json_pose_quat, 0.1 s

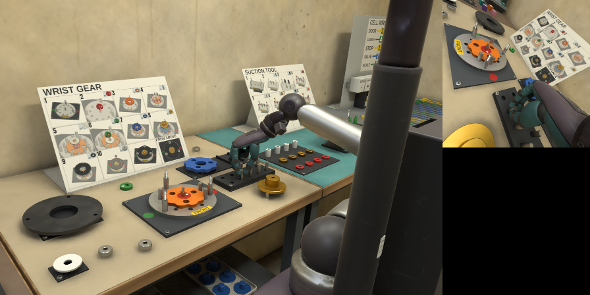R 456 -161 896, 4 4 -100, 78 63 6, 2, tips 15 38 124, 24 55 126, 6 56 125, -10 40 63, -21 39 57. Base. Camera -242 604 1338, 68 -65 -34, -68 -73 5
{"arm": {"position": [0.456, -0.161, 0.896], "rotation": [0.012, 0.432, 0.901, 0.027], "gripper": 0.002, "thumb": [0.015, 0.038, 0.124], "index": [0.024, 0.055, 0.126], "middle": [0.006, 0.056, 0.125], "ring": [-0.010, 0.040, 0.063], "little": [-0.021, 0.039, 0.057]}, "base": [0.000, 0.000, 0.000]}

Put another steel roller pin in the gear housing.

{"arm": {"position": [0.456, -0.160, 0.905], "gripper": 0.000, "thumb": [0.016, 0.051, 0.120], "index": [0.022, 0.048, 0.123], "middle": [0.006, 0.050, 0.122], "ring": [-0.010, 0.040, 0.060], "little": [-0.020, 0.040, 0.055]}}
